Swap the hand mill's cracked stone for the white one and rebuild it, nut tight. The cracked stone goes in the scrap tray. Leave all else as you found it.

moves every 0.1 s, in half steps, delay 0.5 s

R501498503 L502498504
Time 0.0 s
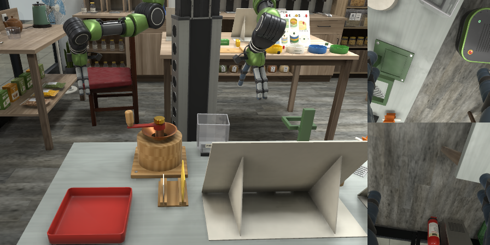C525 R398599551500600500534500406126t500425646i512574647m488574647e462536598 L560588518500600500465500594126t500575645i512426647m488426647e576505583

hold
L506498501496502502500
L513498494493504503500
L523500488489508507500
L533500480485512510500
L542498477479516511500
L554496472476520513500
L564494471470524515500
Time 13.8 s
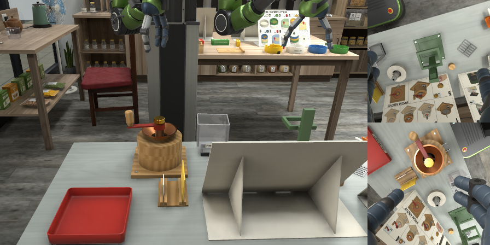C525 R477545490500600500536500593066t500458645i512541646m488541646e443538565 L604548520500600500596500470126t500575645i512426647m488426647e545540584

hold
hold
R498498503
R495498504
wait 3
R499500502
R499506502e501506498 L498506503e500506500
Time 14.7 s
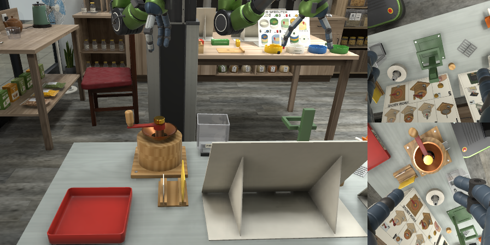C525 R478544490500600500534500594066t500458645i512541646m488541646e444538565 L603548520500600500596500470126t500575645i512426647m488426647e545540584

R499516502e501518498 L498516503e500518500
R499532502e501534498 L498532503e501534498
R498546503e501546498 L499546502e500546500
R499560502e498554503 L499558502e498552503
R499564502e497554505 L499564502e497554505
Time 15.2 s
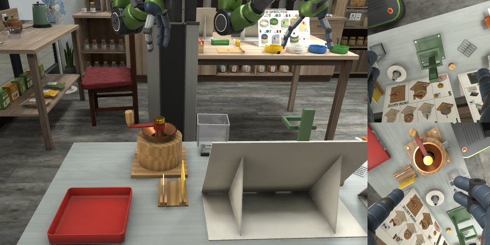C525 R478544490500600500534500594066t500458645i512541646m488541646e443538565 L603548520500600500596500470126t500575645i512426647m488426647e545540584

R499560502e498554503 L499560502e498554503
R498554503e500554500 L498554503e499554502
R498552503e501554498 L498552503e500554500
R498552503e501554498 L496552502e501554498
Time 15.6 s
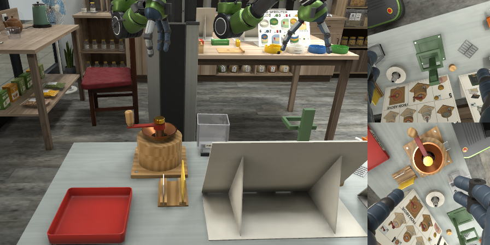C525 R478549490500600500534500594066t500458645i512541646m488541646e443543565 L603553520500600500596500470126t500575645i512426647m488426647e545544584

R498552503e501554498 L497552501e501554498
R499552502e501554498 L497550501e501554498
R499554502e501554498 L499552502e501554498
R499554502e501554498 L499552502e501554498
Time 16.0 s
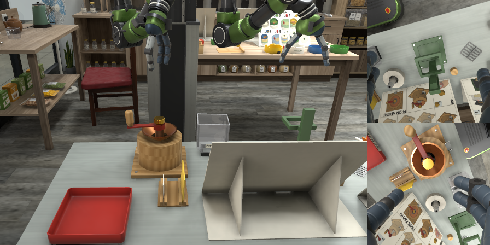C525 R478560490500600500534500594066t500458645i512541646m488541646e443552566 L604563520500600500595500470126t500575645i512426647m488426647e544554585

R498554503e500554500 L499554502e500554500
R496552502e501552498 L499552502e501554498
R497548501e502552497 L499548502e501554498
R499542502e504552493 L498542503e504552493
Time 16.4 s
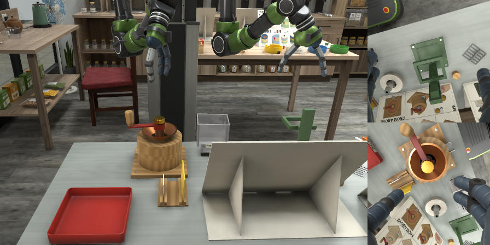C525 R478569490500600500534500594066t500458645i512541646m488541646e443561566 L603573520500600500596500470126t500575645i512426647m488426647e544563585

R499530502e505542491 L499530502e504544493
hold
L499504502
hold
